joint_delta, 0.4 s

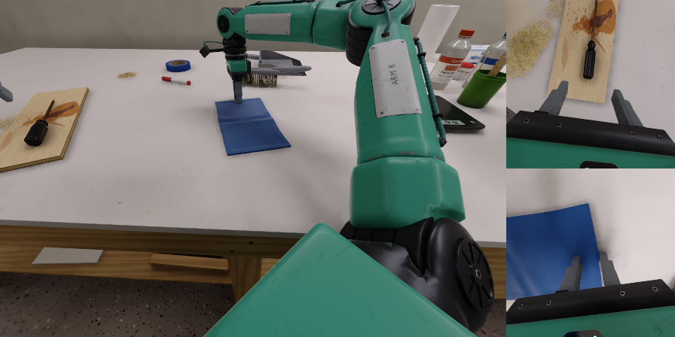R joints -50 133 43 70 123 -90 -50, 649 -471 15, -7 4 -100, 87 -48 -8, 29. L joints 118 25 -93 80 93 -78 39, 718 76 152, 50 -16 -85, -31 -95 0, 70. Torso joints 409. Camera 116 -57 306, 55 -50 -68, -67 -74 0

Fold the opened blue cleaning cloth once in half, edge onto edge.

R521483491548467540527501 L500499500499500500500500
